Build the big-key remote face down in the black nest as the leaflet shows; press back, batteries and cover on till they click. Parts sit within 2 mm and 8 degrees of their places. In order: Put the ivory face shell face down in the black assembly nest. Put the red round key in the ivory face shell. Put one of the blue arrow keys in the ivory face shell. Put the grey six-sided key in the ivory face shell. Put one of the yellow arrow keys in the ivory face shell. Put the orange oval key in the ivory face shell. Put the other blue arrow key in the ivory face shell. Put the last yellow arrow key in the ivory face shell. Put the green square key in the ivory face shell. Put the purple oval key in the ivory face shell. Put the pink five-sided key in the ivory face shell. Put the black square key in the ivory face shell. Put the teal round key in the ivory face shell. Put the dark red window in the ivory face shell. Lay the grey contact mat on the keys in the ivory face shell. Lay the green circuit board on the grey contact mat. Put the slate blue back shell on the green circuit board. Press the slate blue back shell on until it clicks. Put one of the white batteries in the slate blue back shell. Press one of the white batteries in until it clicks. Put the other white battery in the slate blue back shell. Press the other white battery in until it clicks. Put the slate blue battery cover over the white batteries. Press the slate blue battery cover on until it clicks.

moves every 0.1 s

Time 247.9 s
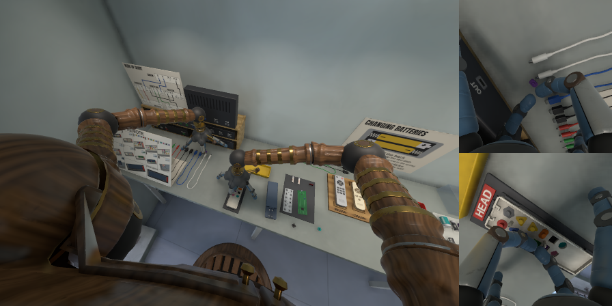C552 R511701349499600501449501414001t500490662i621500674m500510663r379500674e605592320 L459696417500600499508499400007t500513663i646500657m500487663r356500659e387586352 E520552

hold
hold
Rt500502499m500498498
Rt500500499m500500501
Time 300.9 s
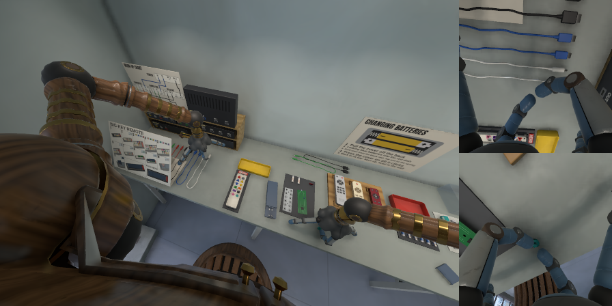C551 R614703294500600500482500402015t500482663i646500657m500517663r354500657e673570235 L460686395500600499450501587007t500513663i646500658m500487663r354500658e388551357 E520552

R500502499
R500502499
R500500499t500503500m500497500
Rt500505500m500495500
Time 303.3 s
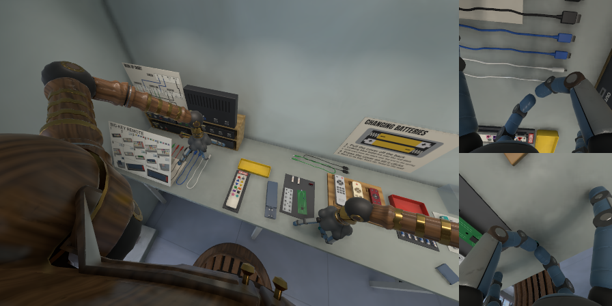C551 R614700294500600500482500402001t500489662i622500674m500510662r379500674e673568235 L460686396500600499450501587007t500513663i646500658m500487663r354500658e388551356 E520552

R500491500
R500492500
R500493499
R500495499
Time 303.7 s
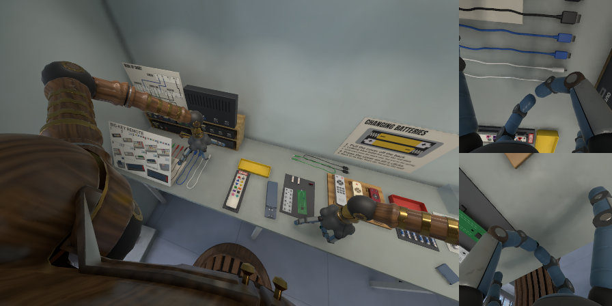C551 R614697294500600500482500402001t500489662i622500674m500510662r379500674e674565234 L460686396500600499450501587007t500513663i646500658m500487663r354500658e388551356 E520552

R499497499
hold
hold
hold
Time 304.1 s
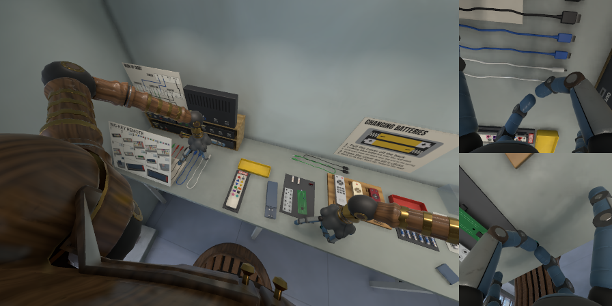C551 R614696294500600500482500402001t500489662i622500674m500510662r379500674e674565234 L460686396500600499450501587007t500513663i646500658m500487663r354500658e388551356 E520552

R493496502
R484491506500501500500
R475488510
R468489513500501500500
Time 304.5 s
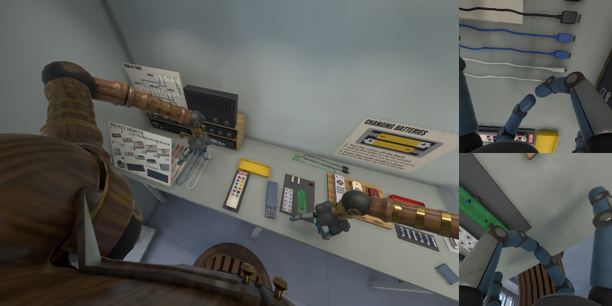C551 R606692298500600500481500402001t500489662i622500674m500510662r379500674e673566239 L460686396500600499450500587007t500513663i646500658m500487663r354500658e388551357 E520552

R462493515500502500500
R459498517500502500500
R455500518500502501500
R453500518
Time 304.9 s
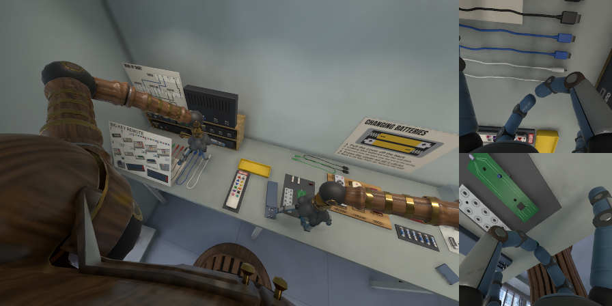C551 R587691305499600499478499402001t500489662i622500674m500510662r379500674e669574255 L460686395500600499450501587007t500513663i646500658m500487663r354500658e388551356 E520552

R452500518500501500500
R451500519500502500500
R449499520501502500500
R448499520501502500500
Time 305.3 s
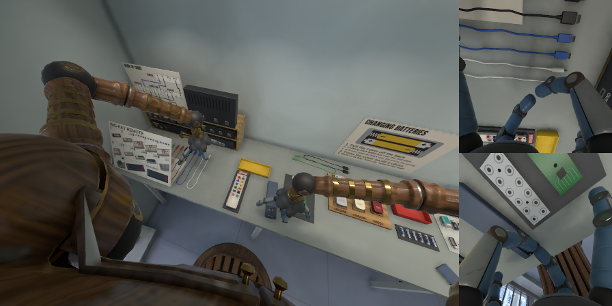C551 R565691314500600500475500403001t500489662i622500674m500510662r379500674e658584275 L460686395500600499450501587007t500513663i646500658m500487663r354500658e388551356 E520552

R450500520
R451500520500502501500
R452500519501502501500
R453500518501502500500
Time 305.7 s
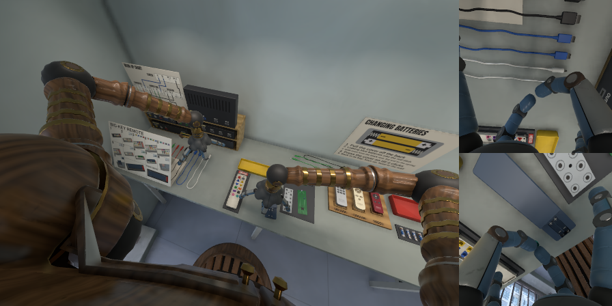C552 R544692323500600499472499404001t500489662i622500674m500510662r379500674e642593293 L460686395500600499450501587007t500513663i646500658m500487663r354500658e388551356 E520552

R456500517501502500500
R457500516501502501500
R462501515
R465501513501502501500t500503498i499500500m500496498
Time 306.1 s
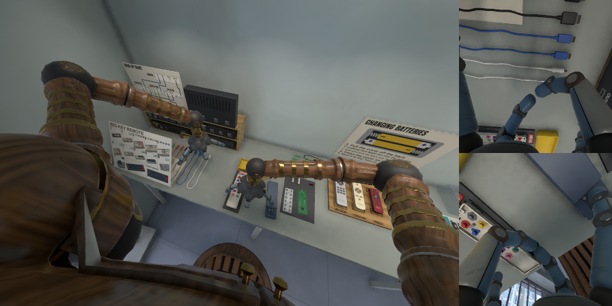C552 R526692331500600499470499405001t500489662i622500674m500510662r379500674e626598306 L460686395500600499450501587007t500513663i646500658m500487663r354500658e389551356 E520552

R470501511
R474502509501502500500
R481504507
R487506504
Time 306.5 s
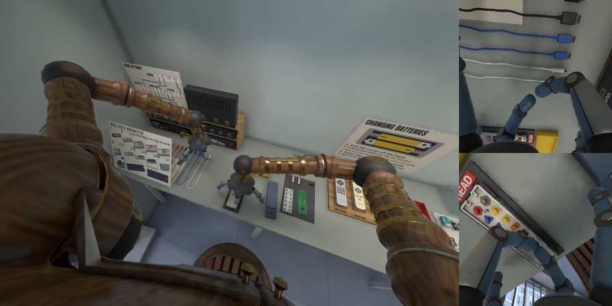C552 R515694335500600500467500405001t500490662i621500675m500510663r379500674e615601312 L460686395500600499450501587007t500513663i646500658m500487663r354500658e389551356 E520552

R492511502500501501500e491505503
R496515501
R499510500i502500499m500498498r498500499
Rt500502499i506500497m500498499r494500497
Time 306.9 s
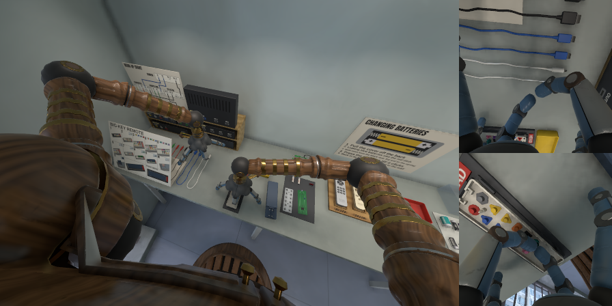C552 R513699336500600499467499406001t500490662i621500674m500510663r379500674e612604312 L460686395500600499450501587007t500513663i646500658m500487663r354500658e389551356 E520552

Ri508500496r492500496
Ri507500496r493500496
Ri505500497r495500497
hold
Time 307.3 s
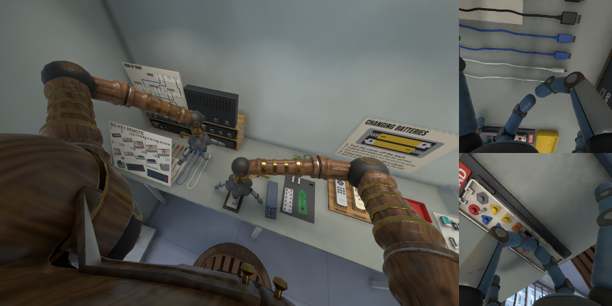C552 R513698336499600500467499406001t500490663i630500670m500510663r370500669e612604312 L460686395500600499450501587007t500513663i646500658m500487663r354500658e389551356 E520552

hold
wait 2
R502499499i502500499r499500499
hold
hold
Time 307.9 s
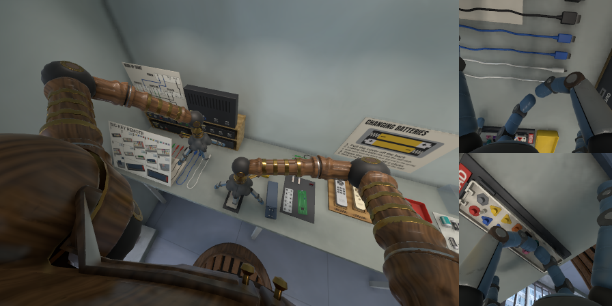C552 R514698336499600500467499406001t500490663i632500669m500510663r369500668e613603312 L460686395500600499450501587007t500513663i646500658m500487663r354500658e389551356 E520552

R500500498
hold
hold
R499499498501500499500
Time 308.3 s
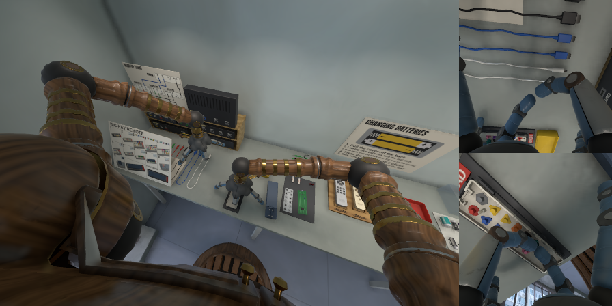C552 R514699336500600500467500406001t500490663i632500668m500510663r369500668e613604312 L460686395500600499450501587007t500513663i646500658m500487663r354500658e389551356 E520552

R499500498
hold
hold
R501500498
R501501498
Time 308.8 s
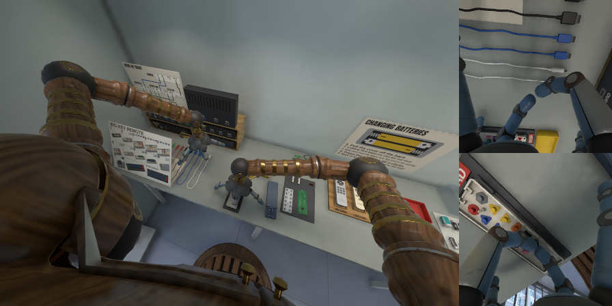C552 R513699335500600500467500406001t500490663i632500668m500510663r369500668e612604313 L460686395500600499450501587007t500513663i646500658m500487663r354500658e389551356 E520552

R500501499
R500501499
hold
R500501498
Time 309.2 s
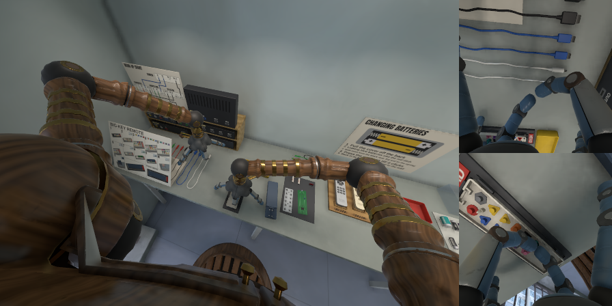C552 R513699335500600500467500406001t500490663i632500668m500510663r369500668e612604313 L460686395500600499450501587007t500513663i646500658m500487663r354500658e389551356 E520552

R500502498
R500502498i499500501m499497498r500500501
R500502498t500503498i497500501r502500502
Ri496500502m499496498r504500503
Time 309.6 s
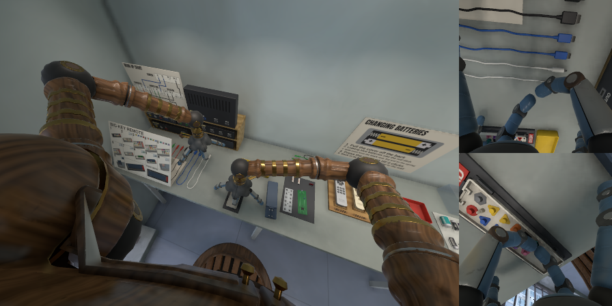C552 R513700335500600500467500406001t500490662i631500669m500510663r369500669e612604313 L460686395500600499450501587007t500513663i646500658m500487663r354500658e389551356 E520552

Ri496500502m499496497r506500504
R499502498i494500503r506500504
Ri494500503r506500503
Ri495500503r504500502
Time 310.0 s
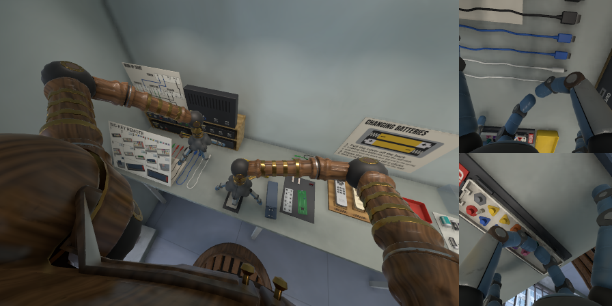C552 R513700335500600500466501406001t500490662i624500672m500510662r376500673e612604313 L460686395500600499450501587007t500513663i646500658m500487663r354500658e388551356 E520552

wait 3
Ri499500501r501500501
R499502498
hold
R499503498
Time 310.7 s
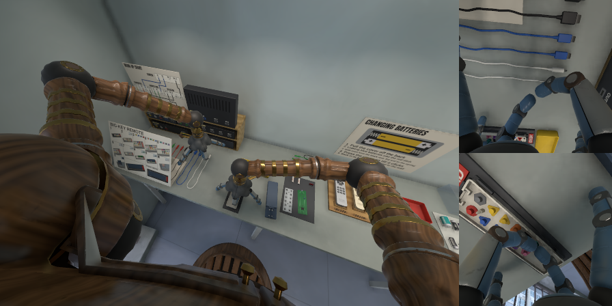C552 R513700336500600500466501406001t500490662i622500675m500510662r378500675e612604313 L460686395500600499450501587007t500513663i646500658m500487663r354500658e388551356 E520552

hold
hold
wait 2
R499501498
R498499498
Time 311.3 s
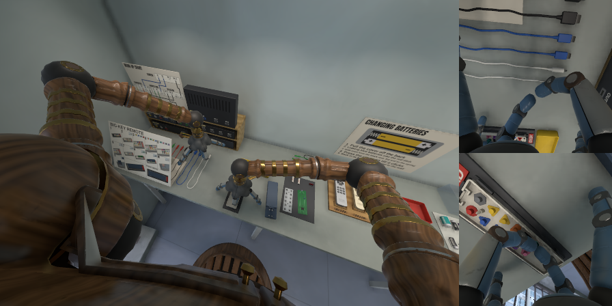C552 R513700336500600500466501406001t500490662i622500675m500510662r379500675e612604313 L460686395500600499450501587007t500513663i646500658m500487663r354500658e388551356 E520552

R499499498
R499499498
R500499498
hold
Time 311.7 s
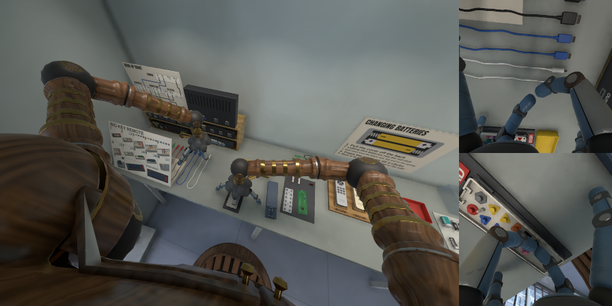C552 R513699335500600500467500406001t500490662i622500675m500510662r379500675e612604313 L460686395500600499450501587007t500513663i646500658m500487663r354500658e389551356 E520552

hold
R500500499
R500501499
hold
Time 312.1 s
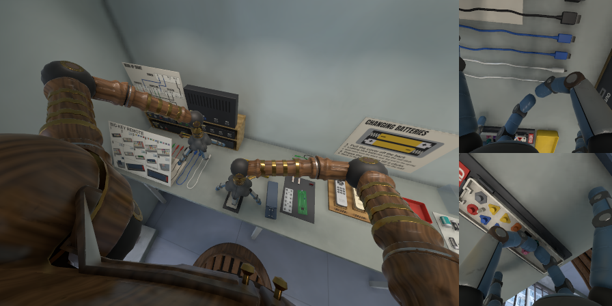C552 R513699335500600500467500406001t500490662i622500675m500510662r379500675e612604313 L460686395500600499450501587007t500513663i646500658m500487663r354500658e389551356 E520552

R500502499
hold
R500502498
hold
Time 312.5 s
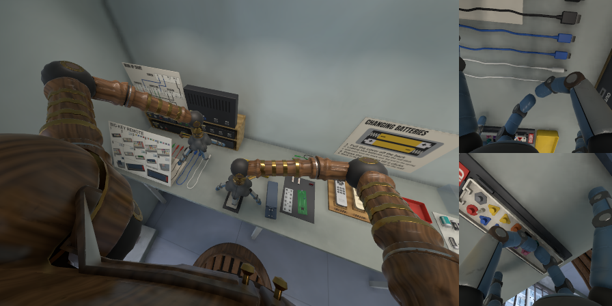C552 R513700336500600500467500406001t500490662i622500675m500510662r379500675e612604313 L460686395500600499450501587007t500513663i646500658m500487663r354500658e388551356 E520552

hold
hold
R499500499
R499498499
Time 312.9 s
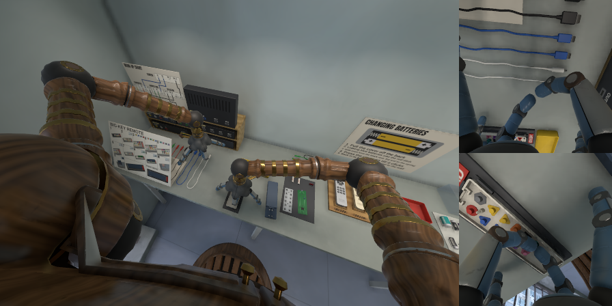C552 R513700335500600500467500406001t500490662i622500675m500510662r379500675e612604313 L460686395500600499450501587007t500513663i646500658m500487663r354500658e388551356 E520552

hold
hold
hold
hold
